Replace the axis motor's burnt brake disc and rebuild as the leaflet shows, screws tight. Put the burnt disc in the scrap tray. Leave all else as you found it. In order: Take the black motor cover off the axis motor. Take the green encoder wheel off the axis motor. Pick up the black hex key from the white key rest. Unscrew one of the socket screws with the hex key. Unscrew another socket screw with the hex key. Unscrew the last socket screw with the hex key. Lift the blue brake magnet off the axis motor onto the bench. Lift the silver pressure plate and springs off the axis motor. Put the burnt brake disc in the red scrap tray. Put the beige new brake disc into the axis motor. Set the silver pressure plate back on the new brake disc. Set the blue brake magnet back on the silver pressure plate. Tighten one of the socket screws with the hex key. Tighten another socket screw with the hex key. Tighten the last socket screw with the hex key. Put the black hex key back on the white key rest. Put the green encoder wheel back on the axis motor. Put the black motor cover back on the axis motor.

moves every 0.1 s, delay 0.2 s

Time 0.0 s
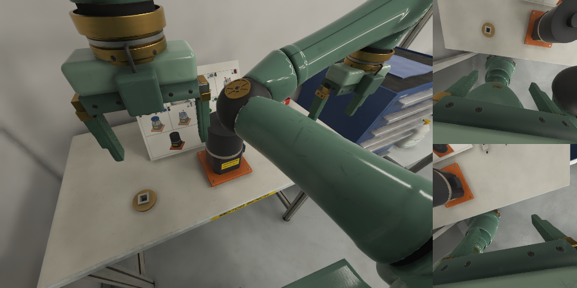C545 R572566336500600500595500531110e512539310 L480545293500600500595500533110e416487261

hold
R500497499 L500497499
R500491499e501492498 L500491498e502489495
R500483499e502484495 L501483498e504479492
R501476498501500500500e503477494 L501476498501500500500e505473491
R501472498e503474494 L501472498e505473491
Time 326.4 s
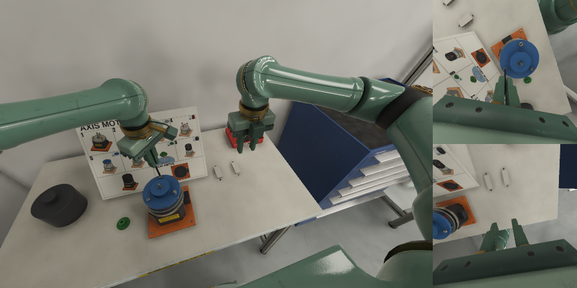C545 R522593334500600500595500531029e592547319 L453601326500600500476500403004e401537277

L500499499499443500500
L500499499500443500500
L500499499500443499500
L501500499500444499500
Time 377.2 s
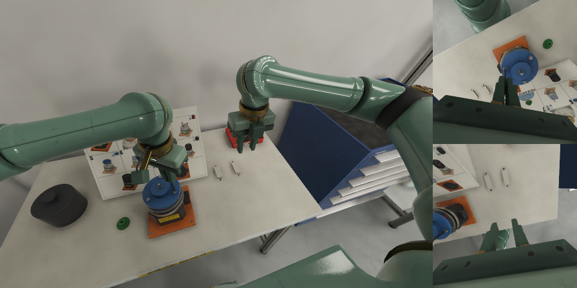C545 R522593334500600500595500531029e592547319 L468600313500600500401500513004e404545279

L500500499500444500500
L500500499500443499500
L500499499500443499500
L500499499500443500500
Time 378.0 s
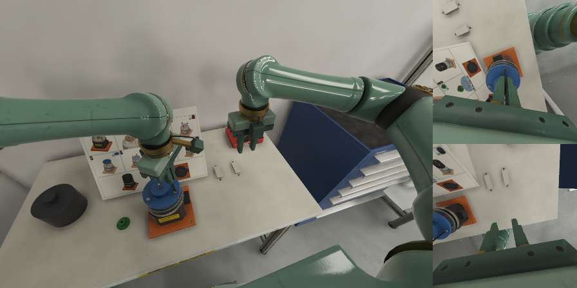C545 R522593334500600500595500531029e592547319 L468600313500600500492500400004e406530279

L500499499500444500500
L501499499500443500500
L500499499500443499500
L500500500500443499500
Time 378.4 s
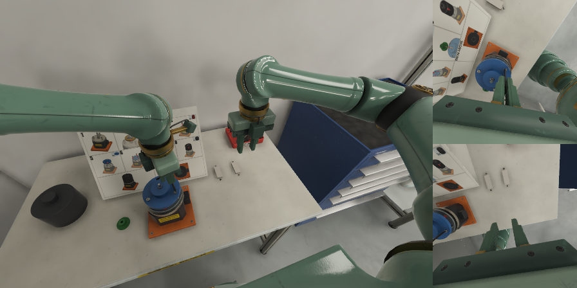C545 R522593334500600500595500531029e592547319 L468600313499600501568501427004e409521279

L500500499500444499500
L500499499500443500500
L500499499500444500500
L500500499500443499500
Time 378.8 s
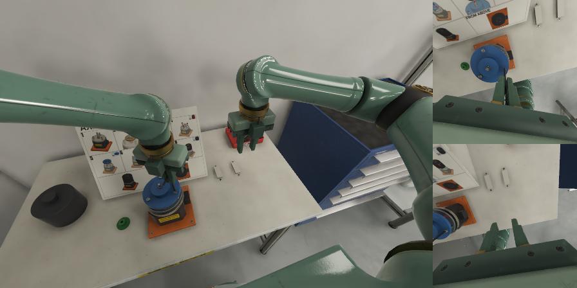C545 R522593334500600500595500531029e592547319 L468600313499600501600501500004e413513279

L500500500500443499500
L500499500500444500500
L500499499500460500500
L500499499500482500500
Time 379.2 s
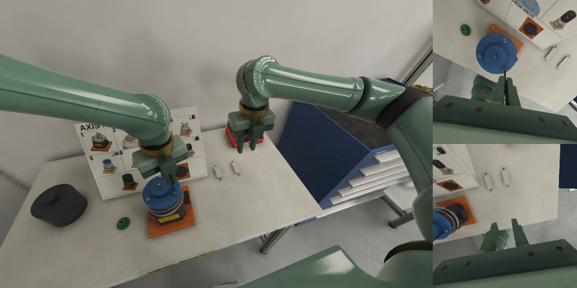C545 R522593334500600500595500531029e592547319 L468600313500600500569500573004e419506278

hold
hold
L500500500500500500500
L500501499
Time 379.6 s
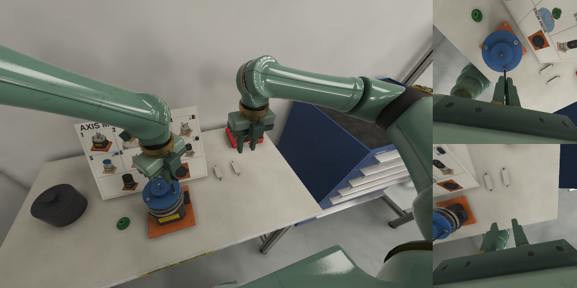C545 R522593334500600500595500531029e592547319 L468600313500600500556500583004e421504277

L500503499
L500504499
L500504500
L500502500500515500500
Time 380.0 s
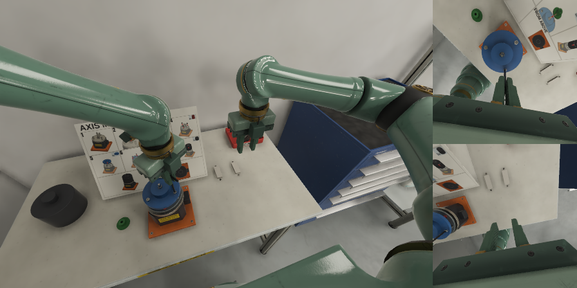C545 R522593334500600500595500531029e592547319 L468601313500600500556500583004e421505278

L499502500500537500500
L499502500500551500500
L499502500500554500500
L500500500500487500500
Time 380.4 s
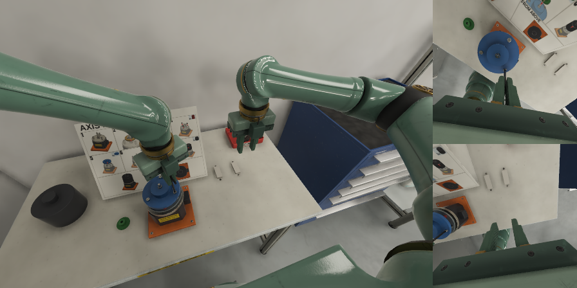C545 R522593334500600500595500531029e592547319 L468601313500600500585500552004e416509279

hold
hold
hold
hold
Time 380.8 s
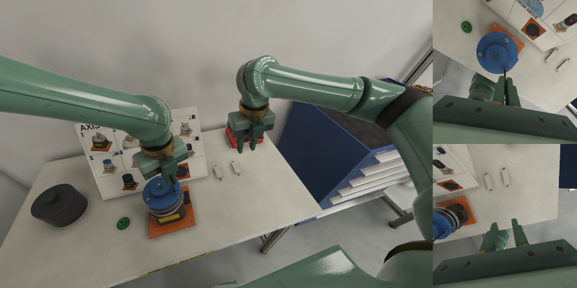C545 R522593334500600500595500531029e592547319 L468601313499600500579501562004e417508279

hold
L500496500
L500493500500497500500
L500490499500483500500
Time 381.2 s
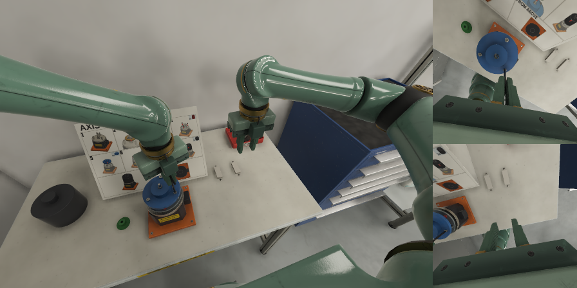C545 R522593334500600500595500531029e592547319 L468601313500600500579500561004e417508278

L499490499500470500500
L500493499500476500500
L500497500500490500500
L500499500
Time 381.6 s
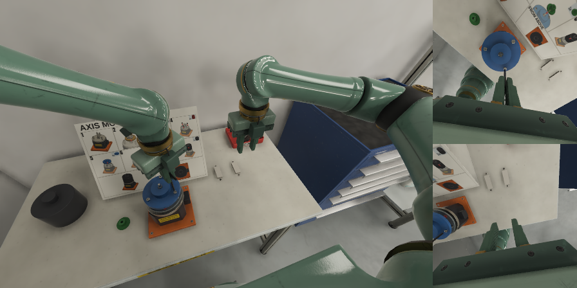C545 R522593334500600500595500531029e592547319 L468598313500600500559500581004e419504277

hold
L500500499500502500500
L501504499500511500500
L500508500500520500500
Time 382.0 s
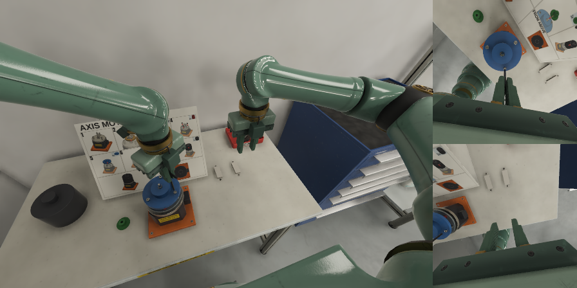C545 R522593334500600500595500531029e592547319 L468597313500600500556500583004e420503277

L500507500500516500500
hold
L500500499
hold
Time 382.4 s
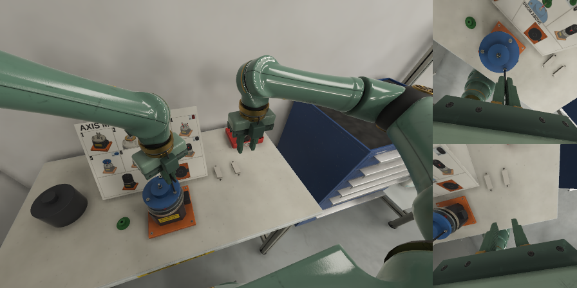C546 R522593334500600500595500531029e592547319 L468600313500600500572500570004e418507278

hold
L500501499
L501502499
L501503499
L500503500
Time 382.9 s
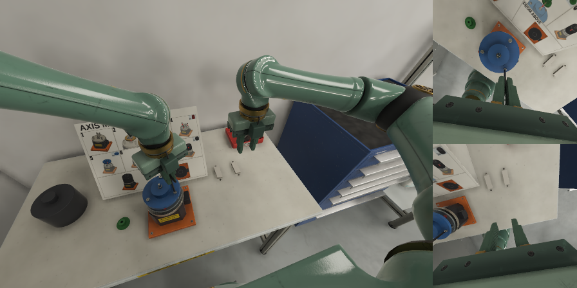C545 R522593334500600500595500531029e592547319 L468600312500600500572500570004e418507278

L500502500
L500502499501504500500
L500501499501523500500
L500499499500544500500
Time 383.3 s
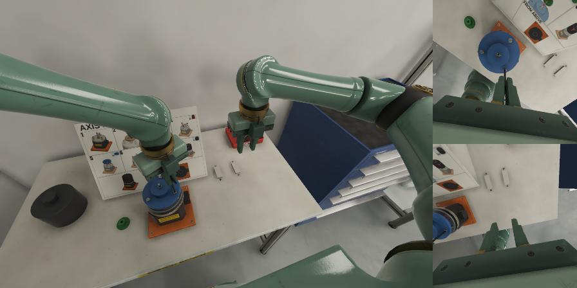C545 R522593334500600500595500531029e592547319 L468602312500600500572500570004e418508278

L499499500499555500500
L499499500499556500500
L500499500500557500500
L500500500500557500500
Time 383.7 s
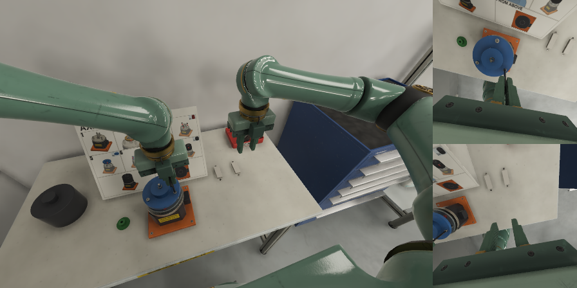C545 R522593334500600500595500531029e592547319 L468602312499600500599501515004e412515279

L500500500500557500500
L500500500500557499500
L500500500501557499500
L500500500501557500500
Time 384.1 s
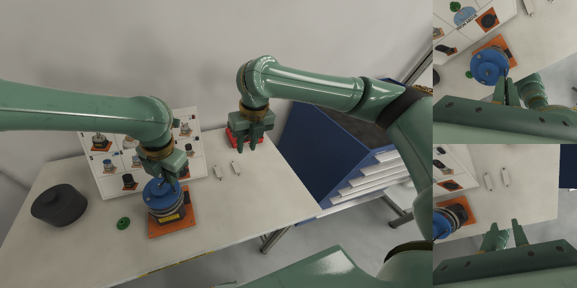C545 R522593334500600500595500531029e592547319 L467602312499600499585500447004e409522280

L501500500501557500500
L501500500500557500500
L500500500500557500500
L500500500501557499500
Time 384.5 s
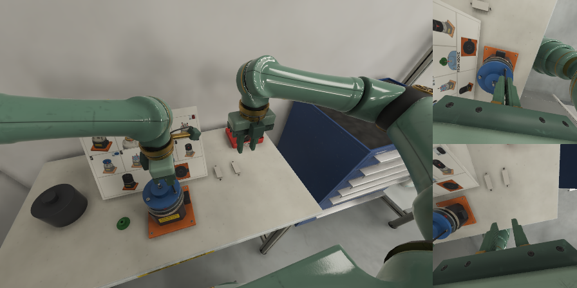C545 R522593334500600500595500531029e592547319 L467602312499600500509500400004e406532280

L500500500501557499500
L500500500501557500500
L501500500500557500500
L500500500500557500500
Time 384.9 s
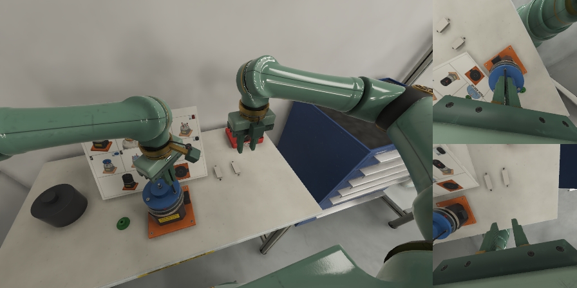C545 R522593334500600500595500531029e592547319 L467602312500600500433500426004e404539279

L500500500501557500500
L500499500501552500500
L500497500501534500500
L500495500500514500500
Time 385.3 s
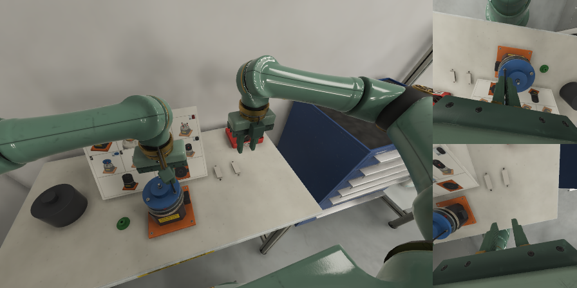C545 R522593334500600500595500531029e592547319 L467602312500600499401500488004e404545279

L500495499500496500500
L500496499500473500500
L500498499500454500500
L501499500500446500500
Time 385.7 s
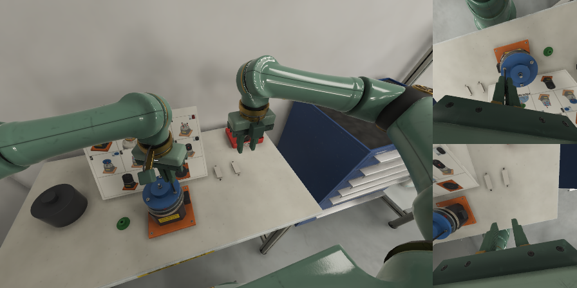C545 R522593334500600500595500531029e592547319 L467600312500600500401500511004e404544279

L501500499500445500500
L500500499499444500500
L500499499499443499500
L500499499500444499500
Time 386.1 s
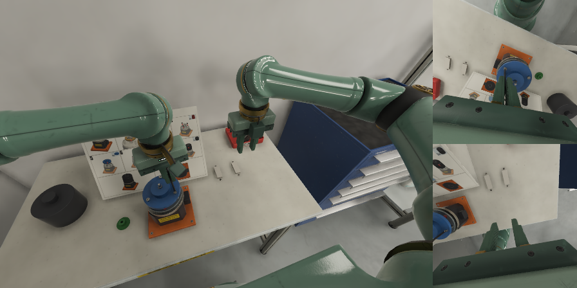C545 R522593334500600500595500531029e592547319 L468600312499600500421500439004e405536279

L500499499500444500500
L501500500500445500500
L501500500500444500500
L500499499500444500500
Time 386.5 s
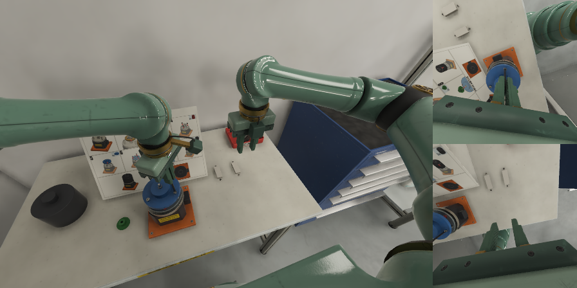C545 R522593334500600500595500531029e592547319 L468600312500600500490500400004e406529279

L500499499500444500500
L500499499500444499500
L500500500500444499500
L500500499500445500500
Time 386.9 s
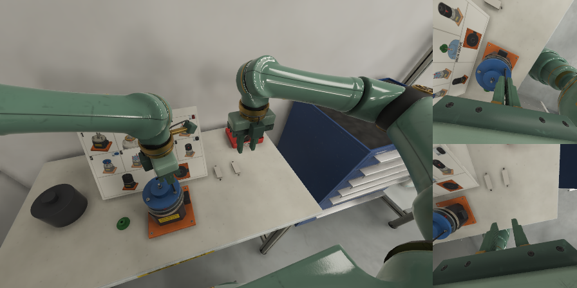C545 R522593334500600500595500531029e592547319 L468600312499600500565501424004e409521279

L500500499499451500500
L500499499500470500500
hold
L500499500
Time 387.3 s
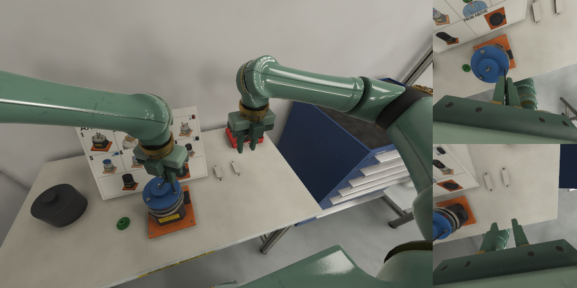C545 R522593334500600500595500531029e592547319 L468600313500600500599500487004e412514279

hold
hold
L500501499
L500503498
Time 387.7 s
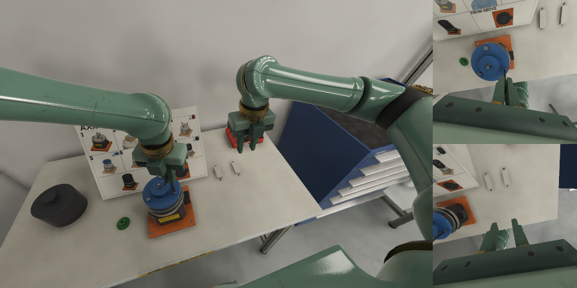C545 R522593334500600500595500531029e592547319 L468600313499600500599501490004e412514279

L500503499
L500503499
hold
L500501499500503499500
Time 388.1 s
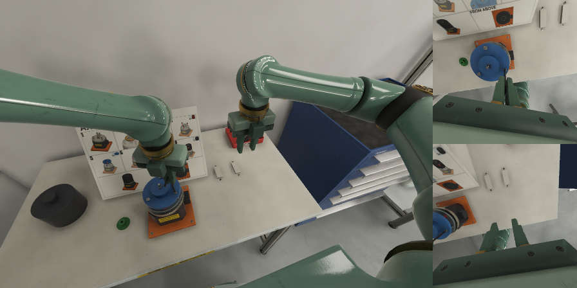C545 R522593334500600500595500531029e592547319 L468601312499600500599501490004e412515279

L500501500500513500500
L500501500500523500500
L500501500500528500500
L500500500500528500500
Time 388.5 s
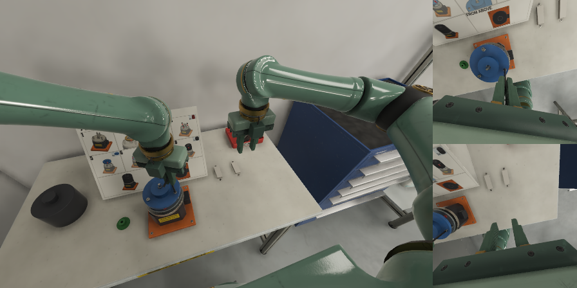C545 R522593334500600500595500531029e592547319 L468602312500600500596500473004e411517279

L500499500500528500500
L500499500500528500500
L500499500501528500500
L500499500501528500500
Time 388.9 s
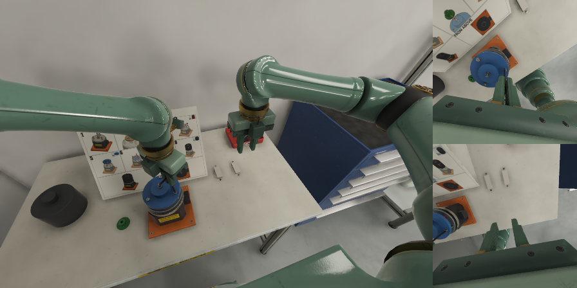C545 R522593334500600500595500531029e592547319 L467602312499600499578500437004e409521279

L500499500501528500500
L500499500500528500500
L500499500500528500500
L500499500500528500500
